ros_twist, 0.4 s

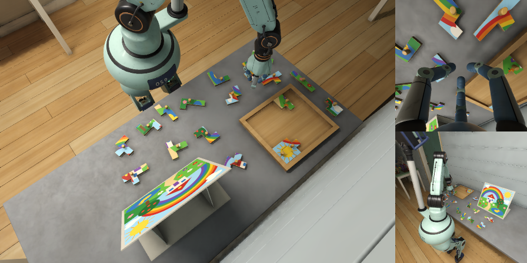R 333 265 81, 1 0 -100, 100 9 1, 26, tips 0 -21 147, 18 11 147, -18 10 147. Base. Camera 681 -294 932, -34 25 -91, 63 78 -2

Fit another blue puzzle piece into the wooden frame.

twist: {linear: {x: -0.188, y: -0.092, z: -0.005}, angular: {x: 0.01, y: 0.01, z: -0.05}}
gripper: {position: 0.026}
thumb: {thumb_x: 0.000, thumb_y: 0.000, thumb_z: 0.000}
index: {index_x: 0.000, index_y: 0.000, index_z: 0.000}
middle: {middle_x: 0.000, middle_y: 0.000, middle_z: 0.000}
cmd_vel: {linear: {x: 0.000, y: 0.000}, angular: {z: 0.000}}
